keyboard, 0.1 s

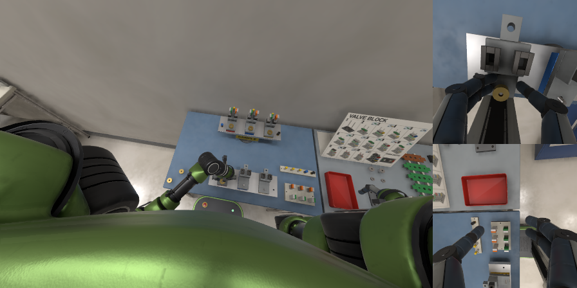R 598 627 38, 17 98 4, -12 6 -99, 69, tips 0 -44 146, 12 42 147, -12 42 147. L 40 786 178, 0 100 0, 99 0 -12, 35, tips 0 28 146, 12 -21 145, -12 -28 147. Base. Camera 884, 0 90 44, 100 0 0

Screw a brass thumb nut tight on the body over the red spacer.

L> s1 q7 middle 0 -2 1
